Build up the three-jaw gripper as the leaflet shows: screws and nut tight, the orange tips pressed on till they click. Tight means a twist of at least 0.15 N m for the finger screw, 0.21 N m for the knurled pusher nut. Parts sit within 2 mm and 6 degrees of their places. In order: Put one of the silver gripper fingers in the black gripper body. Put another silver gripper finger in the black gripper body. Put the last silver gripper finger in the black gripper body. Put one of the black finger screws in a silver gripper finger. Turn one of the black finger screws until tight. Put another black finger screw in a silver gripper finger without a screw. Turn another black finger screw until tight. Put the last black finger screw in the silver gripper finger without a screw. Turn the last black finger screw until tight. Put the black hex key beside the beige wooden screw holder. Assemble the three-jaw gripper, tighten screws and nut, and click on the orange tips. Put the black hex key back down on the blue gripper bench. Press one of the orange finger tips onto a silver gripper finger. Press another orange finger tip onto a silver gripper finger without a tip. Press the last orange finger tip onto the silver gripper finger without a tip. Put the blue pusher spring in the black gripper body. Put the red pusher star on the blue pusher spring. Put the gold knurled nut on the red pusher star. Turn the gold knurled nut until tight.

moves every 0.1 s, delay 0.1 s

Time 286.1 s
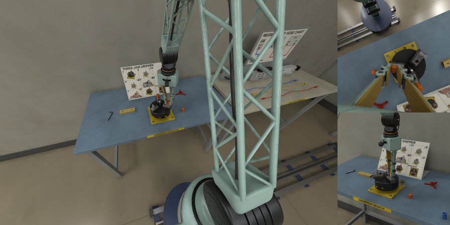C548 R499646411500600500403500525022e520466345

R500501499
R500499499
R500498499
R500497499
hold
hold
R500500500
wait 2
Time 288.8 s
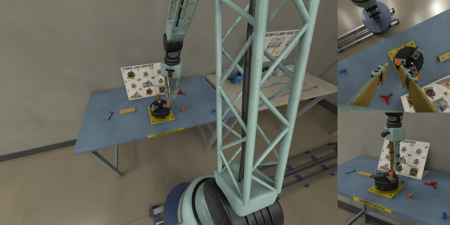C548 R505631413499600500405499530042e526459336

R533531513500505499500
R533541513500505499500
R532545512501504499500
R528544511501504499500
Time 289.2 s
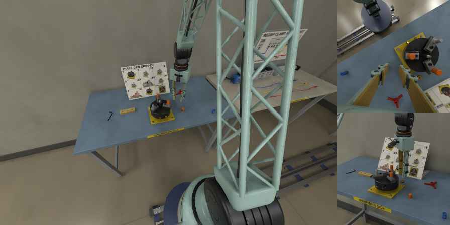C548 R521648419499600499407500537042e533468351

R524540509501504499500
R519534507501503499500
R514528504502502499500
R508522503
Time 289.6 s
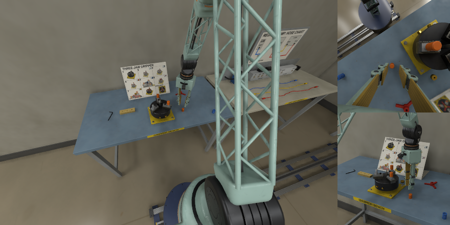C548 R529662423499600499409500541042e536476362

R503517501
R500511500
R500508500
R500506500
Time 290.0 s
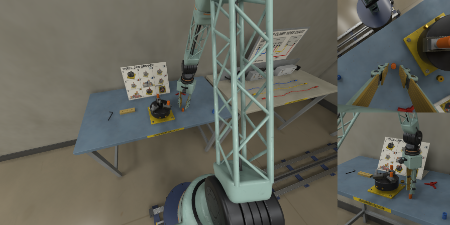C548 R531669423500600500409500542042e537480367

R500504500
hold
hold
hold
R500502500
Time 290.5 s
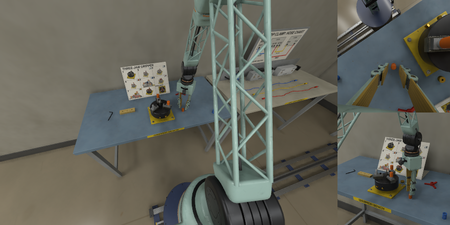C548 R531670423500600500409500542042e536481368

R500504500
R500509500
R501513500
R501514500
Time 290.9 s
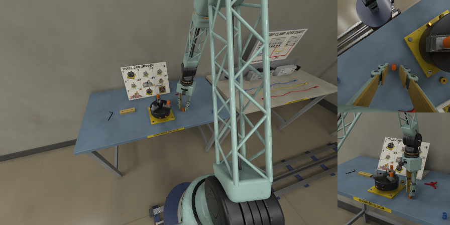C548 R531673423500600500409500542042e536483370

R500512500
R500508500
R500504500
R500501500
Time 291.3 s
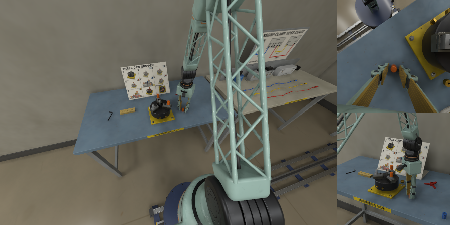C548 R531678423500600500409500542042e536486373

hold
R500500500500500500460
R500500500500500500460
R500500500500500500460
R500500500500500500460
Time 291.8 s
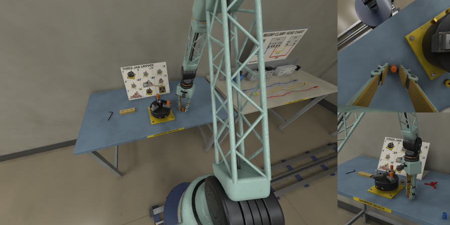C548 R531678423500600500409500542041e536486373

hold
hold
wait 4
R500497500
R499493499
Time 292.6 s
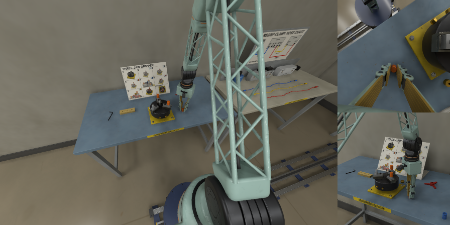C548 R531678423500600500409500542022e536486373

R497484498500499500500
R493476498499498500500
R488465496499496500500
R484457495499495500500
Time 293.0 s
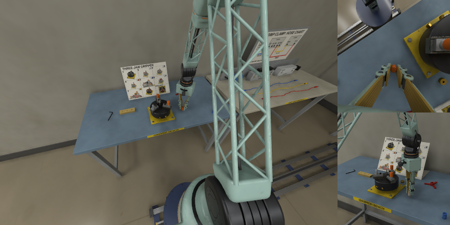C548 R529671423500600501409500540022e535482368

R480450493499493500500
R476448493499491500500
R471450491499491500500
R467455489499491500500
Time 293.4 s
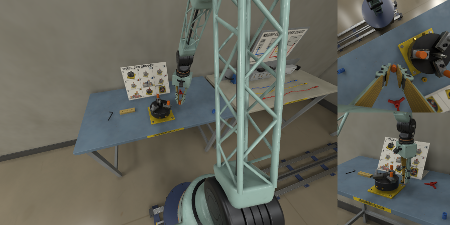C548 R521650420500600501405500530022e532469352

R461465487498491500500
R456475486498491501500
R449486484498491501500
R444494482499491502500
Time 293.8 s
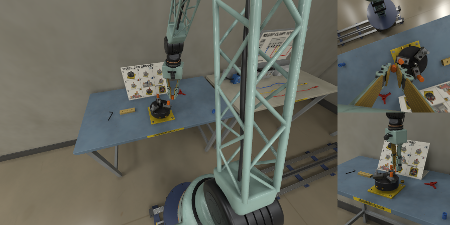C548 R501633413501600501401501516022e521460336

R444499482499491502500
R448501483499492502500
R456504486499493502500
R466506489499495502500
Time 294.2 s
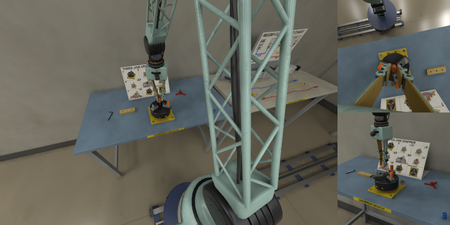C548 R478632405502600501400502503022e510461333

R478508493499497503500
R488509496499498502500
R495509499
R499508500
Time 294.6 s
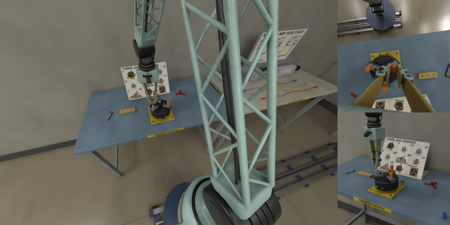C548 R470635402501600500400501499022e506462333

R501506500500500501500
R500503500
hold
hold
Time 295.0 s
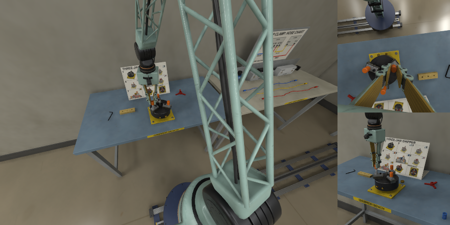C548 R470637402500600500400500498022e506463335

hold
R500501500
R500503500
R500505500
R500506500
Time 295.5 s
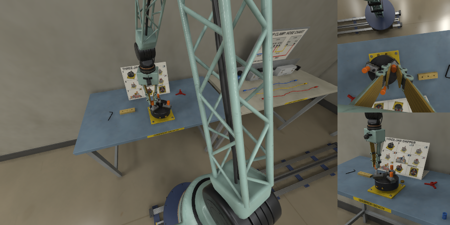C548 R470638402500600500400500498022e506463335

R500507500
R500508500
R500508500
R500508500
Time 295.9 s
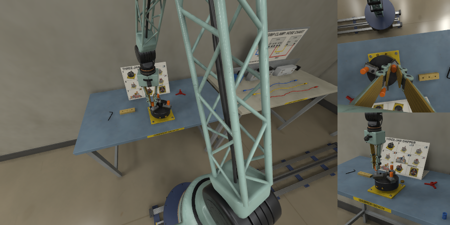C548 R470641402500600500400500498022e505465337

R500508500
R500510500
R500509500
R500510500
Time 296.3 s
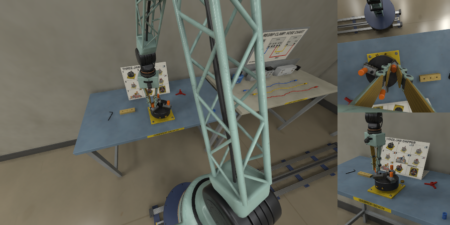C548 R469644403500600500400500498022e504466339

R500510500
R500508500
R500505500
R500502500
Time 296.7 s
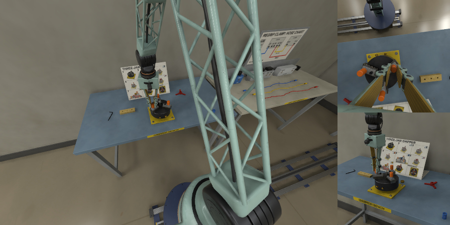C548 R469646403500600500400500498022e503467340

R500500500
R500498500
hold
hold
R500500500
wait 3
R500499500500500500514
R500498500
hold
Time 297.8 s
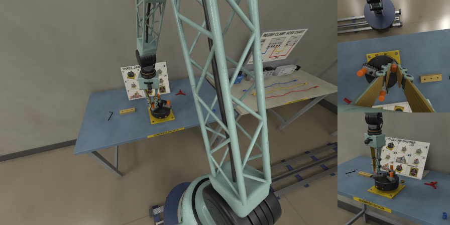C548 R470646403500600500400500498022e503467340

R500497500
hold
hold
hold
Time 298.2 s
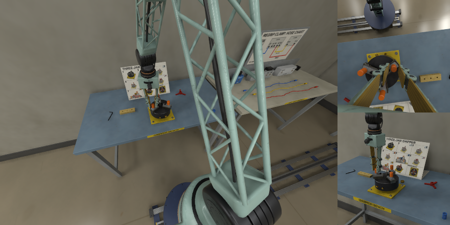C548 R470645403500600500400500498037e504466339

hold
R500496500
R500490500
R501481500500501500500
R504475500500503500506
R511473501500505500500
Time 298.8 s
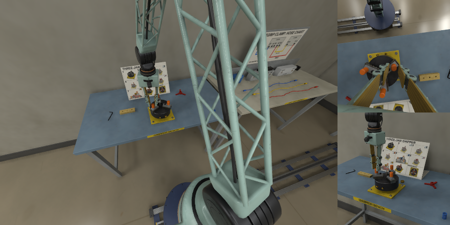C548 R470639403500600500400500500037e506463335

R520476503500506500500
R532485504499508500500
R543495505499509500500
R552507507500510499500
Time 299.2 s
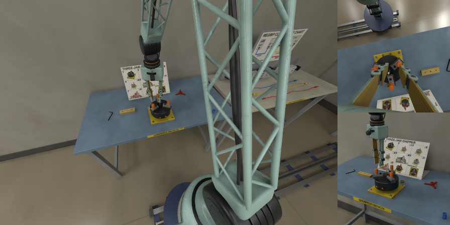C548 R481630404499600500401499510043e516458331

R558514507500510499500
R560517507500510499500
R562518507500510498500
R561518507500510498500
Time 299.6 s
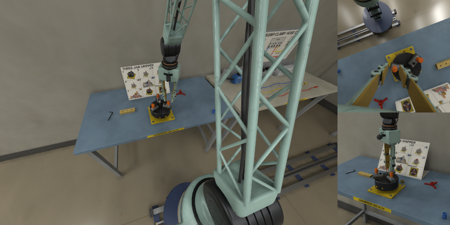C548 R506636407498600500403498526043e528459337

R561518507500510498500
R561517507500510497500
R561517507500510497500
R561518507501509497500
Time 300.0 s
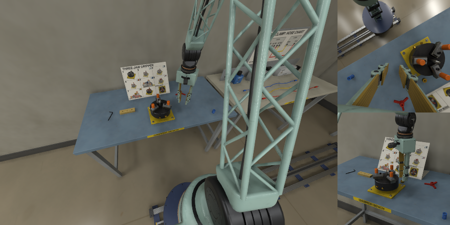C548 R530643410498600499408498538043e539462343

R562518507501509497500
R561517507500510497500
R561518507500510497500
R561517507501510497500
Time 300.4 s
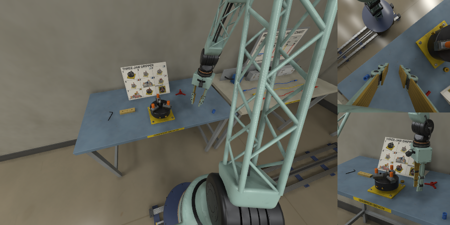C548 R560651414498600499415498553043e558468352

R561518507501510497500
R558518507500509497500
R553518506500508497500
R543517505501507497500
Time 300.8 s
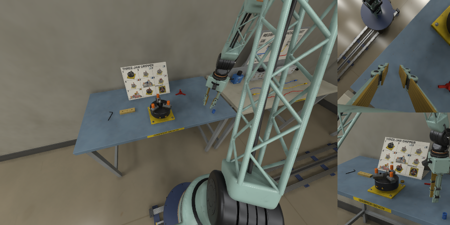C548 R586659417498600499424499565043e574475358

R532516504501506497500
R520515502
R510515502
R503512502501501498500
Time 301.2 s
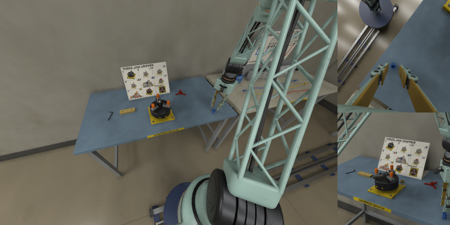C548 R598665418498600499429499570043e581479361

R501510500
R500506499
R500504500
hold
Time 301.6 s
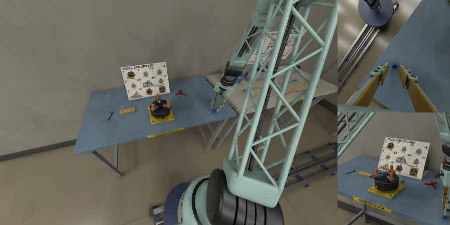C548 R599669418500600500429500571043e582482364

hold
hold
R499502500
R498505500
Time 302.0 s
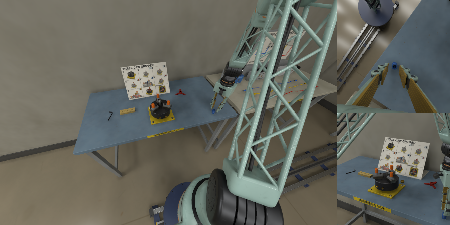C548 R599670418500600500429500571043e581482364

R498509500499499500500
R498510500
R499508501
R499505500
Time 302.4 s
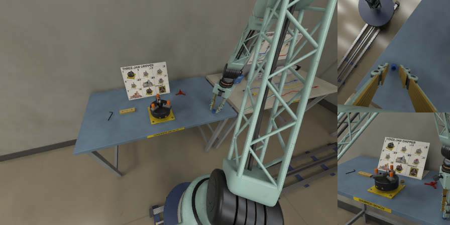C548 R598674418500600499429501570043e582484366

hold
hold
hold
R500500500501500500460
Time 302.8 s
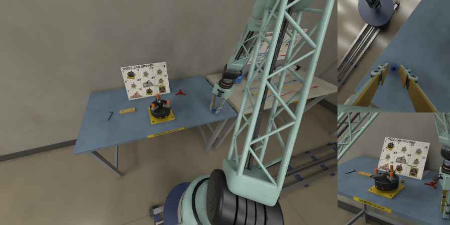C548 R598674418500600500429500570043e582485367

R500500500500500500460
R500500500500500500460
hold
R500500500500500500468
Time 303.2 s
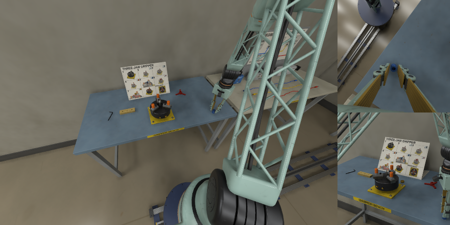C548 R598674419500600500429500570022e582485367

hold
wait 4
R500497500
R499494500
R494489499500499500500
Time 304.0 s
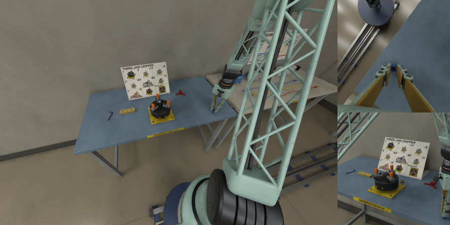C548 R598674418500600500429500570022e582485367

R487485499500498500500
R476480499500497500500
R467477500499496500500
R457477499499494500500
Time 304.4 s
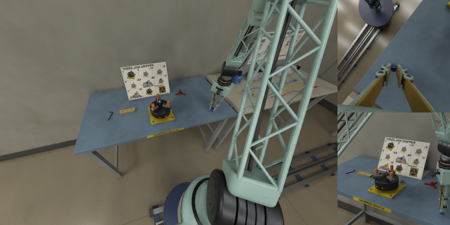C548 R590666418501600501426500567022e573478361

R450477499499493501500
R446477498499493501500
R444477499499493502500
R443478499499492502500
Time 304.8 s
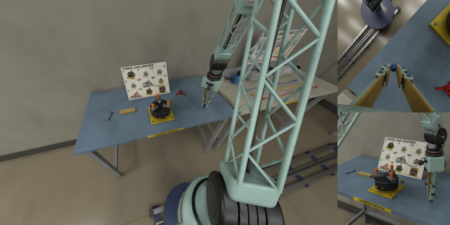C548 R568656417502600500420502560022e557470355

R444478499499492502500
R444478499499492502500
R443478499499492502500
R443478499500493503500
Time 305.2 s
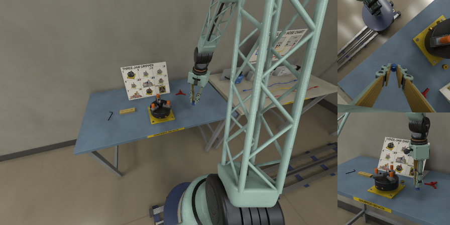C548 R543646417503600500413502549022e542465347

R443477499499493503500
R444478499499492502500
R444479499499492502500
R443481499499492502500
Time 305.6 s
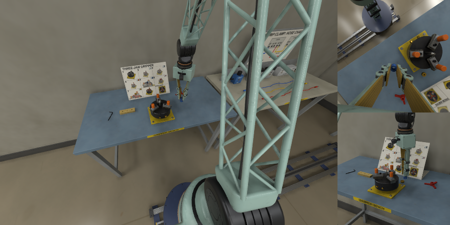C548 R521637416503600500409502540022e532462342

R443483499499493503500
R445488500499493503500
R451493499500494502500
R460500499500495502500
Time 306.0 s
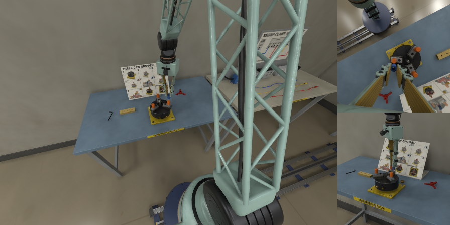C548 R496629415502600500405502530022e521461337

R469504500500496502500
R481507501
R490509500499499502500
R497508500500499502500
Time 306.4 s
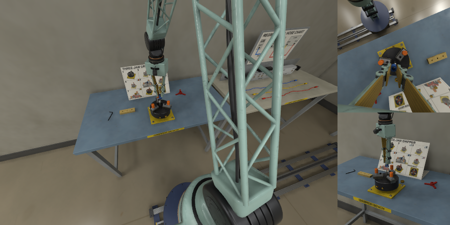C548 R483630415502600500403502524022e513463338

R499506501
R500504500
R500503500
hold
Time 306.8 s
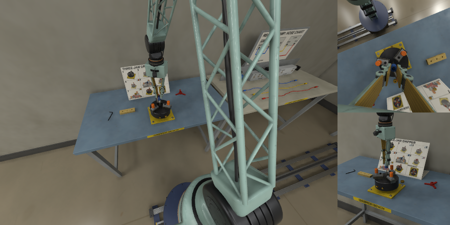C548 R481633415500600500403500523022e513464339

hold
R500501500
R501503500
R501505500
R500506500
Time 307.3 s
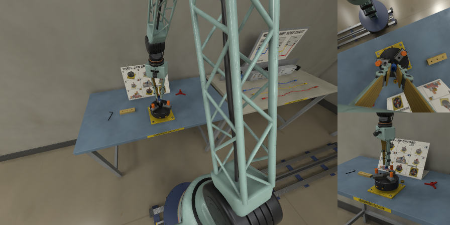C548 R482634415500600500403501523022e513464340

R500508500
R500510500
R500510500
R500511500
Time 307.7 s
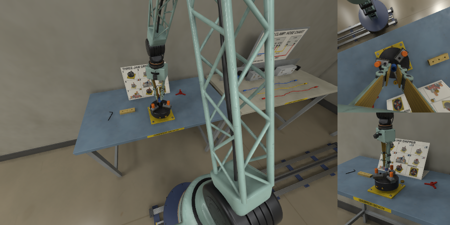C548 R482638415501600500403501523022e512466342

R500514501
R500517500
R500518500
R500517500
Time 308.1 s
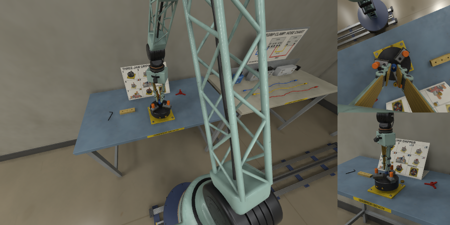C548 R482645415501600499403501523022e510470347

R500515500
R500512500
R500508499
R500504500
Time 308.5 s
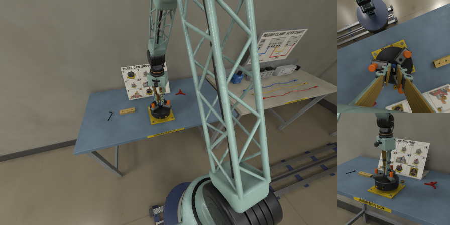C548 R482651415501600500403501523022e508472350

hold
hold
R500501500
hold
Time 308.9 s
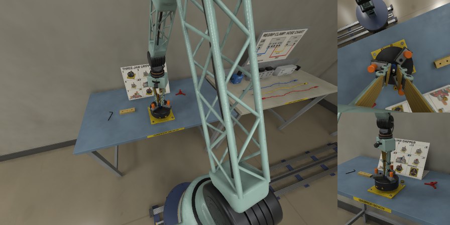C548 R482652415500600500403500523022e508472351

R500501500500500500515
R500501500500500500506
hold
R500500500
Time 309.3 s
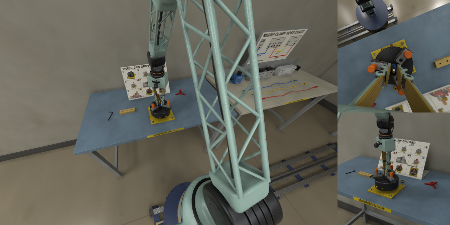C548 R482652415500600500403500523028e508472351

hold
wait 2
R500496500
R500491500
R500484500
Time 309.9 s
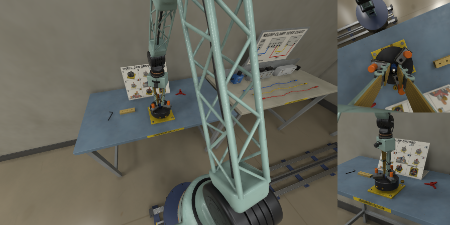C548 R482651415500600500403500523028e509472350

R501478501500501500520
R504473505499502500500
R507471511499503500500
R513475519499505500500
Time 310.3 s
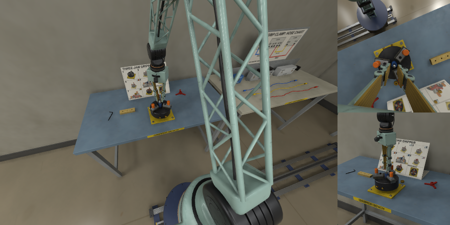C548 R483640417500600500403500525033e511468345

R519482527500507500500
R525494536500508500500
R528504542500509499500
R530514546500509499500
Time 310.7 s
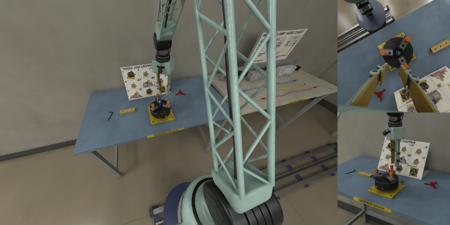C548 R493635432500600500407500537048e519470350

R532520546500510499500
R532524545501510500500
R530527545502509500500
R531528544503509499500
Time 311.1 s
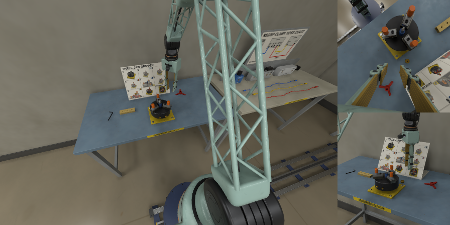C548 R505643450499600497413501549048e523479363

R531529545503510499500
R531529544502510499500
R530529544502509499500
R528528540503509499500
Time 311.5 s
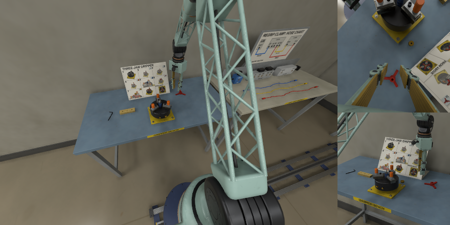C548 R520656472500600497422502562048e532498383

R524526535503508499500
R519523528503506499500
R514522520503504499500
R508518511
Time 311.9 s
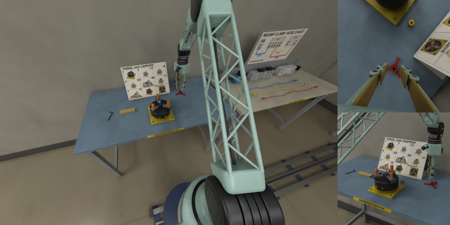C548 R528665483500600497428502569048e536508391

R504515506503501500500
R501512502
R500509501
R499506500
